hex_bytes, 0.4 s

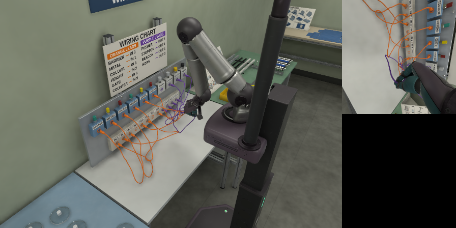R 135 835 1173, 41 78 47, -91 30 28, 0, tips 10 45 125, 19 48 125, 6 45 64, -10 43 56, -22 42 51. Base. Camera 1055, 0 58 82, 100 0 0

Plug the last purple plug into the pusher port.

75A6AD87E94989D941FFF800800800800800800800800800800800800800800800800800800
